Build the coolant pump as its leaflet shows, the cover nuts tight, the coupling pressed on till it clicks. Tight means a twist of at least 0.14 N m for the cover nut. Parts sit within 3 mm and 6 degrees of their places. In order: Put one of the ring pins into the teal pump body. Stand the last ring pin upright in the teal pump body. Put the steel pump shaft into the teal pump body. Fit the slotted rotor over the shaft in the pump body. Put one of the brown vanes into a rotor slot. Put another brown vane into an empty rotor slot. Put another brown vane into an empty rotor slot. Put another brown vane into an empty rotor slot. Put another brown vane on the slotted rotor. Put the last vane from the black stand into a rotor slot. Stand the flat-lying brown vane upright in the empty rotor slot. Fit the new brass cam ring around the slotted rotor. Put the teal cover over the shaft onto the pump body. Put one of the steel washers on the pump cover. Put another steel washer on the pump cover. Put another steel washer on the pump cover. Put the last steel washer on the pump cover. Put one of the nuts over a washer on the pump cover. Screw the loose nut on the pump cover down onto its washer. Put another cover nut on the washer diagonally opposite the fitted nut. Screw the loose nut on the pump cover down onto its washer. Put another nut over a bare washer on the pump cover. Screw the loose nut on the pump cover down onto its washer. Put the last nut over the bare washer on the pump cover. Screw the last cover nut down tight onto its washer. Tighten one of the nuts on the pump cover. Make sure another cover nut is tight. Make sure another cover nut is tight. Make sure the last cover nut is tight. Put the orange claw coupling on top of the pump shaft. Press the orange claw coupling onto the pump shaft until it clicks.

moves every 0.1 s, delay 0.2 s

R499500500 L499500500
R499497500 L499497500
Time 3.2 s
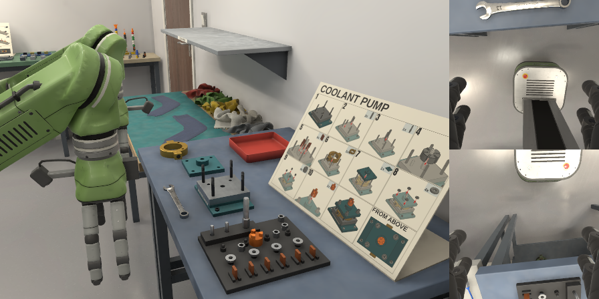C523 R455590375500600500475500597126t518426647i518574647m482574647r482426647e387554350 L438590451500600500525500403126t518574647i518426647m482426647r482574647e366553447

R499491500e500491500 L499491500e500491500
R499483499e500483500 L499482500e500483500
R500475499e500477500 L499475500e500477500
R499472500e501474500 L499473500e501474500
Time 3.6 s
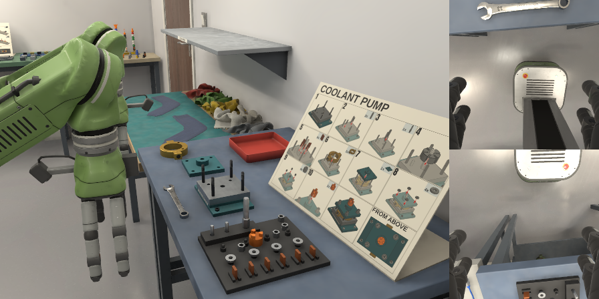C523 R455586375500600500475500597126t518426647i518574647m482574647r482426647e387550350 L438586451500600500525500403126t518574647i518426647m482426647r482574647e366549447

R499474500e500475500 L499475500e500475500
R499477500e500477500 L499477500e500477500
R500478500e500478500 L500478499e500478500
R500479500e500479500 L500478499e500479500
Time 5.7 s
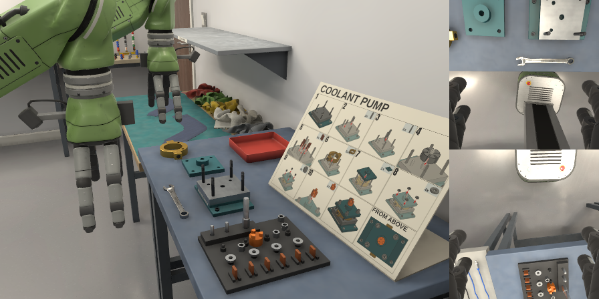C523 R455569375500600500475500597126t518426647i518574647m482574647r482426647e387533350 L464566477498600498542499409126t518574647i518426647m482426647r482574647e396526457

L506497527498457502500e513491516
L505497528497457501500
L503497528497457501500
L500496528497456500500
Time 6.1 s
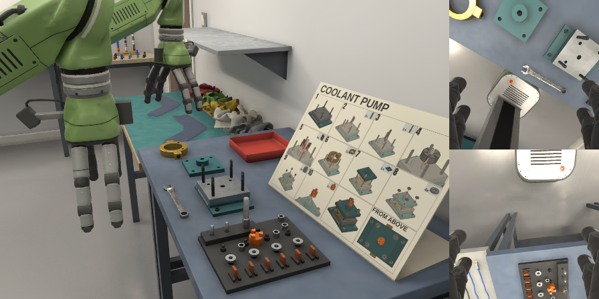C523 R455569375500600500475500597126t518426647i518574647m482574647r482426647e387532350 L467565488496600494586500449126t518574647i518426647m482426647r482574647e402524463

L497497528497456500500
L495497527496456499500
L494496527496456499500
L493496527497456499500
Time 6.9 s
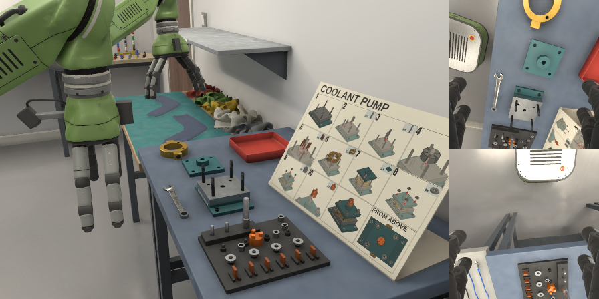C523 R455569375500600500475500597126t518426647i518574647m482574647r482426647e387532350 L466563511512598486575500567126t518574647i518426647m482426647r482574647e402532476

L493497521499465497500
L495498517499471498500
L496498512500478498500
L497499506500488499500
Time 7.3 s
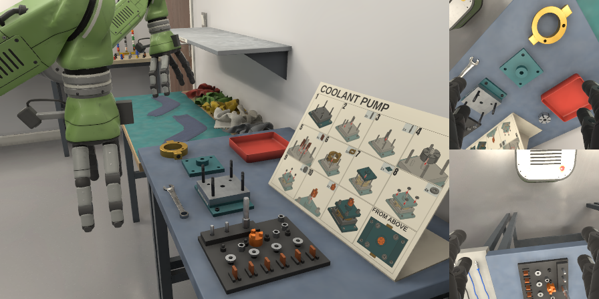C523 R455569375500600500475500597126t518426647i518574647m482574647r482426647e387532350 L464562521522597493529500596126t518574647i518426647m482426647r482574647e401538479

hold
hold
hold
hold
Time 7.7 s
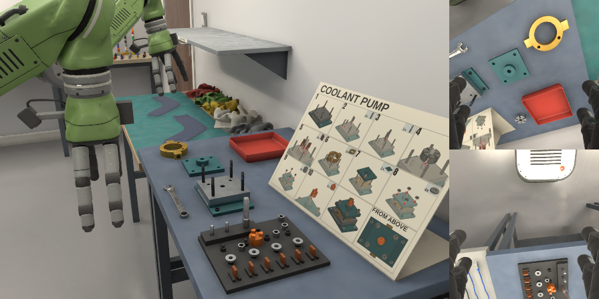C523 R455569375500600500475500597126t518426647i518574647m482574647r482426647e387532350 L463562524524597496514500599126t518574647i518426647m482426647r482574647e400540480

hold
L499498498
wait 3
B503502499
B510507497
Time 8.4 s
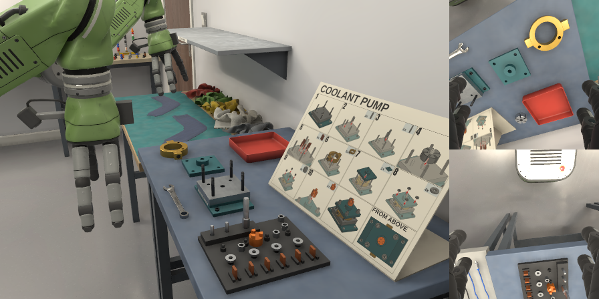C523 R455569375500600500475500597126t518426647i518574647m482574647r482426647e387532350 L463562524524597496514500599126t518574647i518426647m482426647r482574647e400540480

B521514493
B532522490
B541529487
B548533484
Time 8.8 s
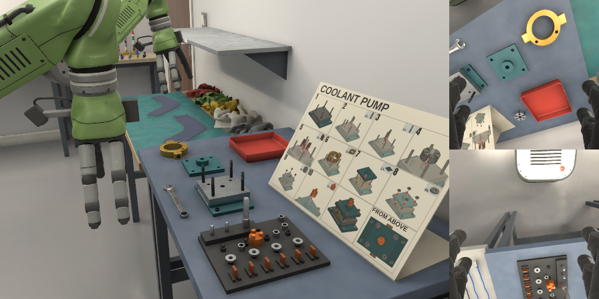C523 R459568379501600501477500597126t518426647i518574647m482574647r482426647e392532356 L470560527525597497516499599126t518574647i518426647m482426647r482574647e408540486

B553535483
B555536482
B553536483
B549533484
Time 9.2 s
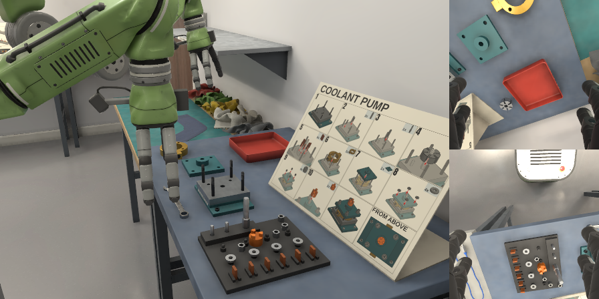C523 R477569395500600500482500598126t518426647i518574647m482574647r482426647e408532374 L495562543524597495520500598126t518574647i518426647m482426647r482574647e429540503

B543529486
L496497497 B534523489
B524517492
B513509496
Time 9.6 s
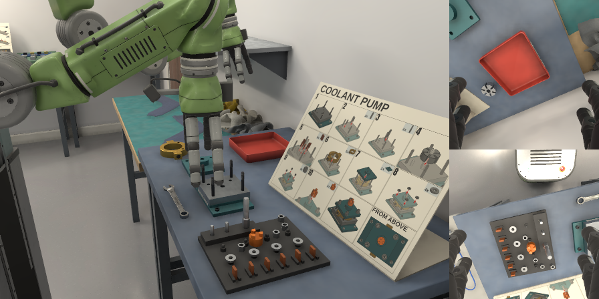C523 R492569407500600500486500599126t518426647i518574647m482574647r482426647e421532388 L516562554523597494524500597126t518574647i518426647m482426647r482574647e448540516

hold
hold
hold
hold
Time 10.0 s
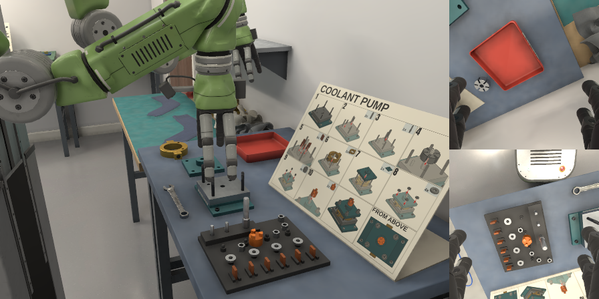C523 R494569408500600500486500599126t518426647i518574647m482574647r482426647e423532390 L519562555524597494525500597126t518574647i518426647m482426647r482574647e451540518

hold
hold
hold
hold
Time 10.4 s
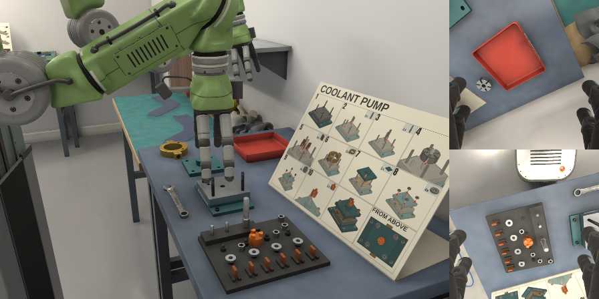C523 R494569408500600500486500599126t518426647i518574647m482574647r482426647e424532391 L519562555523597494525500597126t518574647i518426647m482426647r482574647e452540518

hold
hold
R510500494 L497501486500501500500t500497500i500503500m500503500r500497500
R524502490e523506506 L498506474500502501500t500491500i500509500m500509500r500491500e493504484
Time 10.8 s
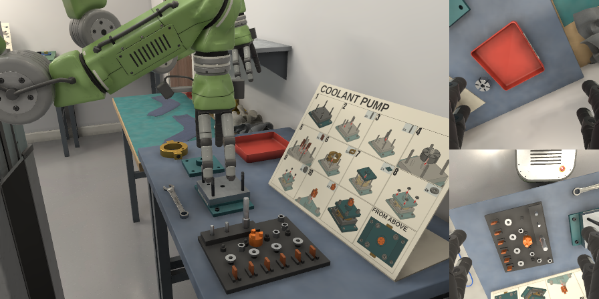C523 R494569408500600500486500599126t518426647i518574647m482574647r482426647e424532391 L519561555524597494525500597126t518574647i518426647m482426647r482574647e452540518

R538503484e534505506 L497511460500504501500t500488500i500512500m500512500r500488500
R546504478 L496513449500505501500t500489500i500511500m500511500r500489500
R551504470 L494515440500505501500t500492500i500511500m500511500r500489500
R550504461 L493515435501505501500t500494500i500511500m500511500r500489500
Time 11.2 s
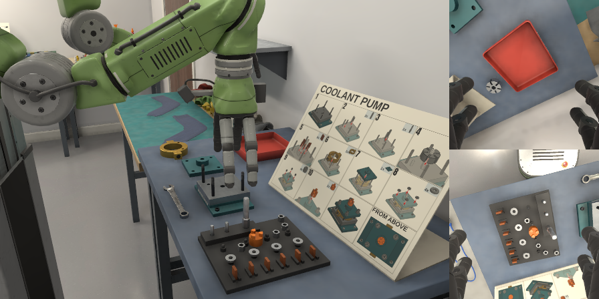C523 R508570403499600500486500599126t518426647i518574647m482574647r482426647e437533393 L518565540522597493530500596108t518562647i518438647m482438647r482562647e447543509

R545504452 L493515433500506502500t500495500i500511500m500511500r500489500
R537504445e534495487 L493516432500506502500t500495500i500511500m500511500r500489500
R527504439 L493517433500506502500t500494500i500511500m500511500r500489500
R519505436 L492517434499506501500t500492500i500511500m500511500r500489500
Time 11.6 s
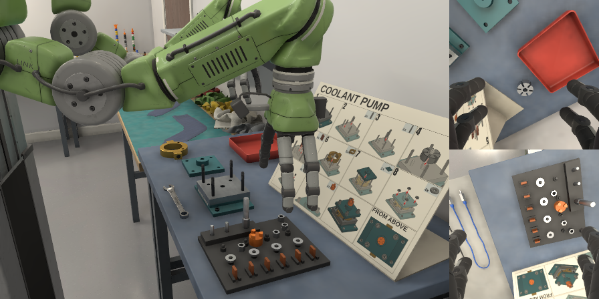C523 R527572384498600501486499599126t518426647i518574647m482574647r482426647e454532389 L515572513520598493537499593089t518555647i518450647m482450647r482550647e440550497

R513505434 L491516434499506501500t500491500i500512500m500512500r500488500
R510504434 L490516434500506501500t500491500i500512500m500512500r500488500
R508504436 L489517434500506502500t500491500i500512500m500512500r500488500
R507505441 L487517434499506502500t500492500i500512500m500512500r500488500
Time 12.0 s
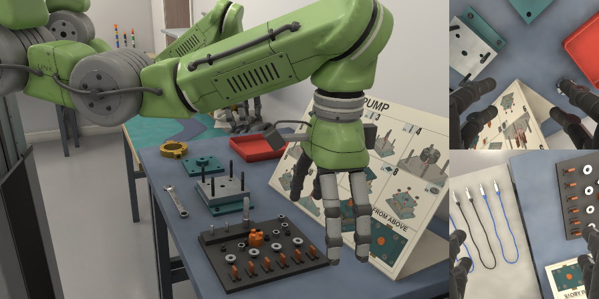C523 R534574357499600501486499599126t518426647i518574647m482574647r482426647e464530380 L512579486518598493544499590065t518545647i518464647m482464647r482536647e434556490

R505509453 L486517435499506501500t500489500i500511500m500511500r500489500
R503513468 L485516435499506501500t500488500i500506500m500506500r500494500
R501510484 L485516436499506501500t500488500i500505500m500505500r500495500
L484516436500506501500t500497499i500503499m500503499r500497499
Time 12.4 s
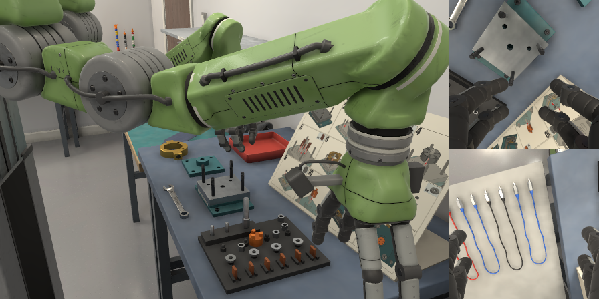C523 R537578337499600501486499599126t518426647i518574647m482574647r482426647e469529371 L507586458515599492552499586040t518532647i518476647m482476647r482524647e431559484

L484516437500506501500t500492498i500514496m500514496r500486496
L483516436499506501500t500497500i500501500m500501500r500499500
L484517438499506501500t500496501
L486518444499506501500t500499500i500498501m500498501r500502501
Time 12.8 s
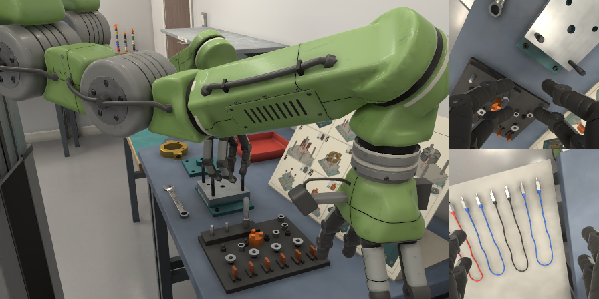C523 R537579336500600500486500599126t518426647i518574647m482574647r482426647e470530370 L500594432513599492559499581023t518524646i518485645m482485645r482515645e433560477

L490521458499504501500t500498500i500497501m500497501r500503501
L493523474499503500500i500498500m500498500r500502500
L496516489499502500500
hold
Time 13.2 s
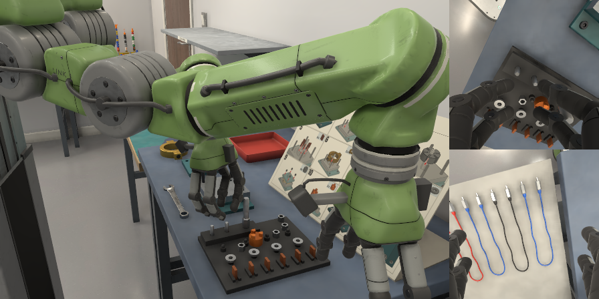C523 R537579335500600500486500599126t518426647i518574647m482574647r482426647e469530370 L496603414511599492564499577026t518522646i518480647m482480647r482520647e435559470

L499500501
hold
hold
hold
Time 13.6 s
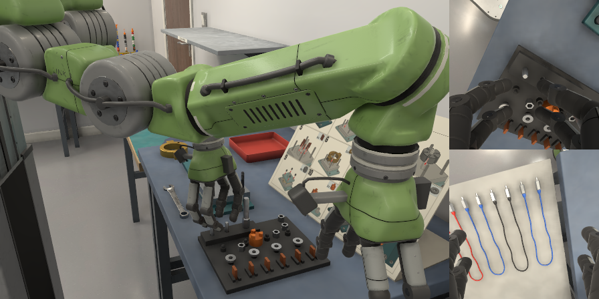C523 R537579336500600500486500599126t518426647i518574647m482574647r482426647e469530371 L496604413511599491564500577027t518521646i518479646m482479646r482521646e435560470

L500499501
R498498501 L500499502
hold
hold
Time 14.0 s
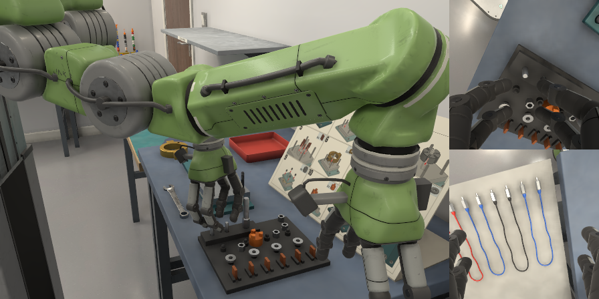C523 R537579336500600500486500599126t518426647i518574647m482574647r482426647e469530370 L496604413511599491564500577027t518521646i518479646m482479646r482521646e435560470

Le498490502
Le498490502
L499500501
hold
L498505501t500495500i500505500m500505500r500495500
L497513502
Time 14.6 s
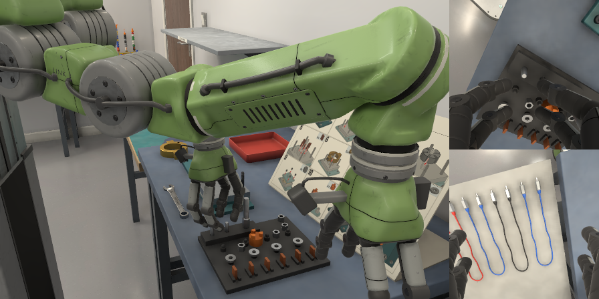C523 R537579336500600500486500599126t518426647i518574647m482574647r482426647e469530371 L496604413511599491564500577027t518521646i518479646m482479646r482521646e435560470

L497517502t500495500
L498512501t500495500i500505500m500505500r500495500
L499506501t500495500i500505500m500505500r500495500
Lt500495500i500505500m500505500r500495500
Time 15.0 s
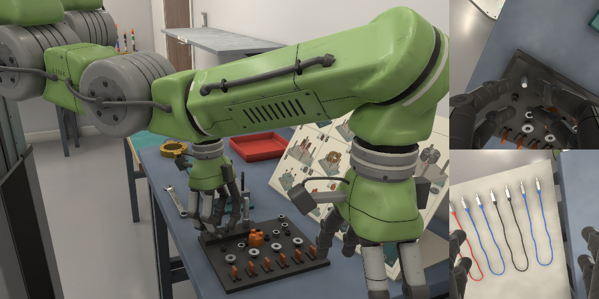C523 R537579336500600500486500599126t518426647i518574647m482574647r482426647e469530371 L495610413510599492564500577016t518516646i518484646m482484646r482516646e434560471

Lt500495500i500505500m500505500r500495500
Lt500495500i500505500m500505500r500495500
Lt500495500i500505500m500505500r500495500
Lt500501500i500500499m500505500r500495500
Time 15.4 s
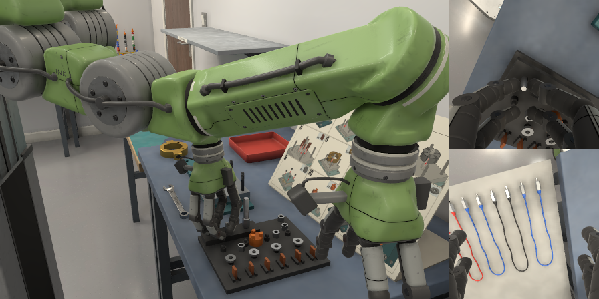C523 R537579336500600500486500599126t518426647i518574647m482574647r482426647e469530371 L495610413510599491564500577006t518510647i518488647m482490647r482510647e434561472

Li500500499m500505500r500495500
Lt500492496i500511495m500508496r500492496
L499498500t500484493i500520491m500516491r500484491
L499495500t500481491i500527487m500523486r500477486
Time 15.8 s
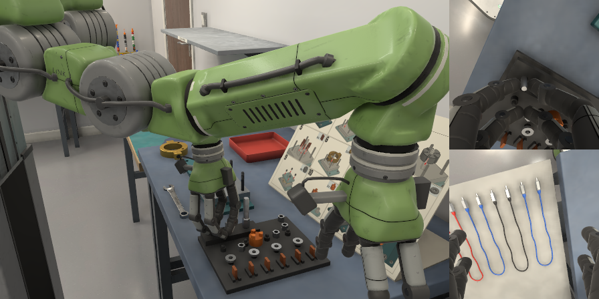C523 R537579336500600500486500599126t518426647i518574647m482574647r482426647e469530371 L495610413510599491564500577005t518510647i518489646m482494647r482506647e434561472

L499492501m500521487r500479487
L498491501
L499490501
L499489501
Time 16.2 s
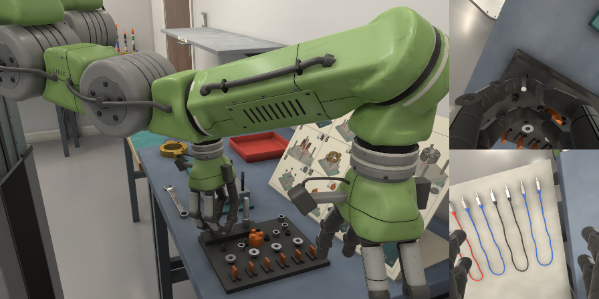C523 R537579336500600500486500599126t518426647i518574647m482574647r482426647e469530371 L495608413511599491564500577002t518508646i518490647m482495645r482505645e434560471

L499491500
hold
hold
hold
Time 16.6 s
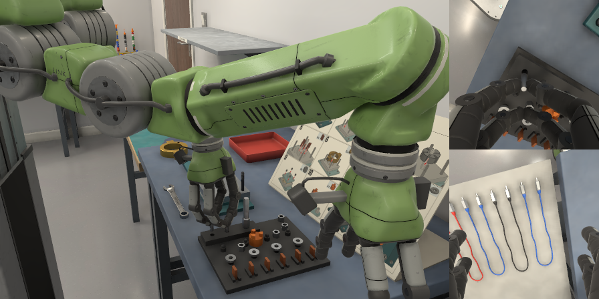C523 R537579336500600500486500599126t518426647i518574647m482574647r482426647e469530371 L495605413511599491564500577002t518508646i518490647m482495645r482505645e434560471

L499499501
L499497502
L498486507500503500500
L497475514500506500500
L496470529500509500500
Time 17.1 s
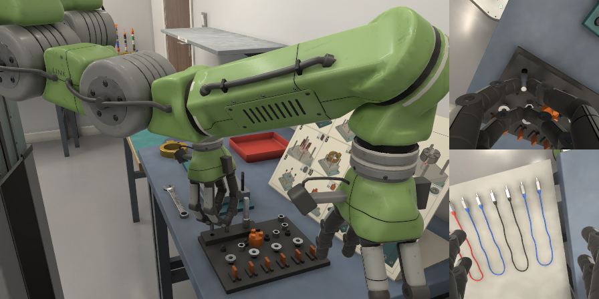C523 R537579336500600500486500599126t518426647i518574647m482574647r482426647e469530371 L495603414510599491565500576002t518508646i518490647m482495645r482505645e434560471

L495471544500511500500
L494476557500513500500
L493483564501514500500
L492491567501514501500
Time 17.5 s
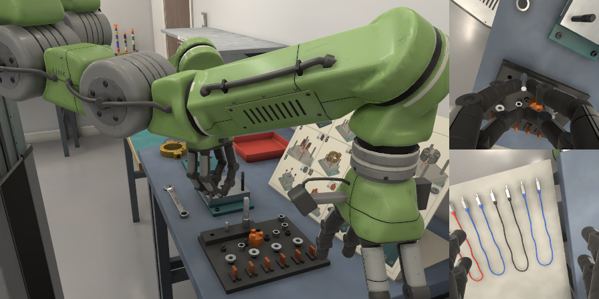C523 R537579336500600500486500599126t518426647i518574647m482574647r482426647e469530371 L494591430510599489576500565002t518508646i518490647m482495645r482505645e430560479

L493498566501514501500
L494511557501514500500
L495524546502512500500
L496531527502508500500
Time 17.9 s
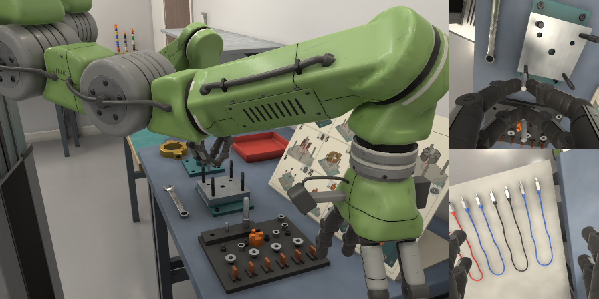C523 R537579336500600500486500599126t518426647i518574647m482574647r482426647e469530370 L491590456507599487587500549002t518508646i518490647m482495645r482505645e421560487

R499499501 L498529512501504500500
L499518503
hold
hold
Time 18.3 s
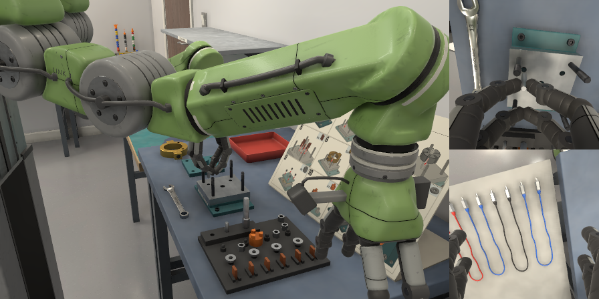C523 R537579336500600500486500599126t518426647i518574647m482574647r482426647e469530370 L491601463505599487591500542002t518508646i518490647m482495645r482505645e416562489

hold
hold
Li500526486
L498500502500501500500
hold
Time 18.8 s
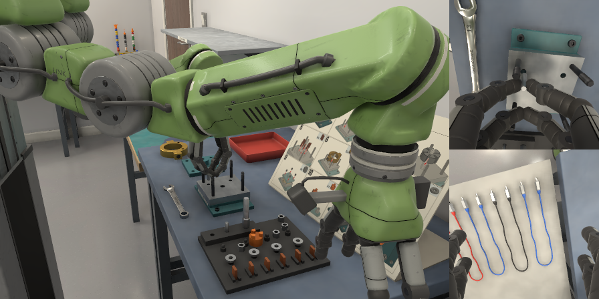C523 R537579336500600500486500599126t518426647i518574647m482574647r482426647e469530371 L491602463506599488591500542002t518508646i518490647m482495645r482505645e416562489

hold
hold
L499503500
L500506500499500501500
L500506500499500502500
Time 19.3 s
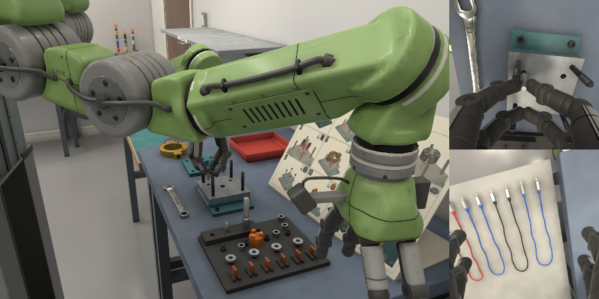C523 R537579336500600500486500599126t518426647i518574647m482574647r482426647e469530371 L490602463506599488591500541002t518508646i518490647m482495645r482505645e415562489

L499504501
L499505501
L499505501
L499505500
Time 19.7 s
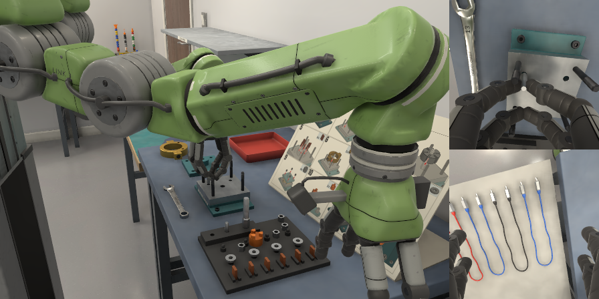C523 R537579336500600500486500599126t518426647i518574647m482574647r482426647e469530371 L491604463504599487591502541002t518508646i518490647m482495645r482505645e416562489

L499506500
L499506501
L499504501
L499502501
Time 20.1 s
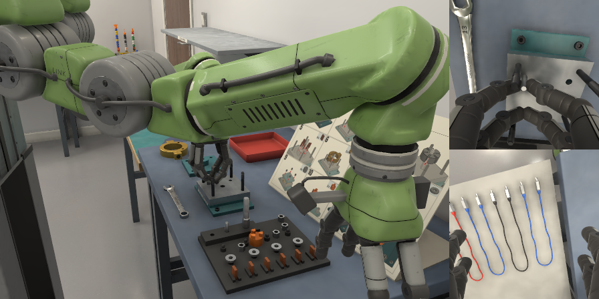C523 R537579336500600500486500599126t518426647i518574647m482574647r482426647e469530371 L491607463504599487591502541002t518508646i518490647m482495645r482505645e415563489

hold
hold
hold
R499499502 L499500501t500492497i500514494m500511495r500489495
